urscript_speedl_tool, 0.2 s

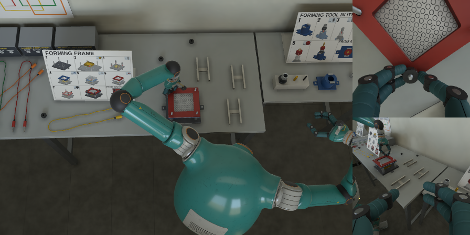R 662 1462 499, -66 45 61, 66 -4 75, 40, tips 0 -29 146, 12 28 146, -12 28 146. L 42 1681 731, 0 100 0, -63 0 -78, 18, tips 0 18 145, 12 -16 147, -12 -16 147. Base. Camera 1784, 4 94 33, 100 -4 0

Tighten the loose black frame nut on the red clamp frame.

speedl(in_tool([0.000, 0.000, 0.000, 0.00, 0.00, 0.00]), a=5) # right
rq_move(173) # right
set_thumb([0.000, 0.000, 0.000]) # right
set_index([0.000, 0.000, 0.000]) # right
set_middle([0.000, 0.000, 0.000]) # right
speedl(in_tool([0.000, 0.000, 0.000, 0.00, 0.00, -0.21]), a=5) # left
rq_move(223) # left
set_thumb([0.000, 0.061, 0.020]) # left
set_index([0.000, -0.050, 0.015]) # left
set_middle([0.000, -0.050, 0.015]) # left
set_base([0.000, 0.000, 0.00])
